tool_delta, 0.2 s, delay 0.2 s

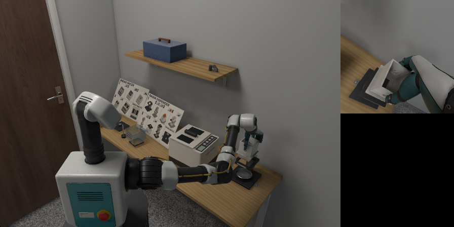R 445 786 1094, 0 100 0, 70 0 72, 79, tips 16 -1 125, 20 93 125, 4 93 125, -13 94 122, -28 89 109. Base. Camera 1804, 0 48 88, 100 0 0

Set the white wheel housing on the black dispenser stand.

R498499539500499500485t500524501i500483500m500490500r500496500l500501500 B500500500
